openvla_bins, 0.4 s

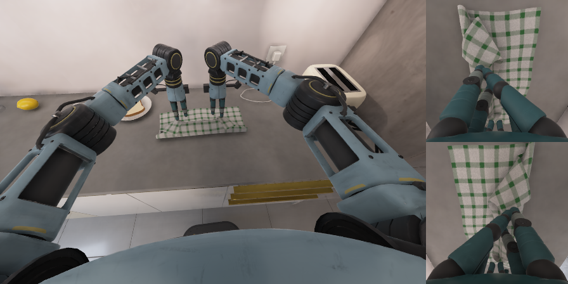R 17 -149 630, 0 55 84, 12 83 -55, 0, tips 18 19 129, 19 30 141, -19 11 140, -19 -11 140. L -140 -137 622, 0 55 84, -11 -83 55, 0, tips 18 -19 129, 19 -29 141, -19 -12 140, -19 10 139. Base. Camera 539, 0 -56 -83

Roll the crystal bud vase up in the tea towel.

127 126 117 170 120 127 0 128 127 128 128 128 128 128 128 128 128 128 128 132 127 116 169 128 135 0 128 128 128 128 128 128 128 128 128 128 128 128 128 128 128
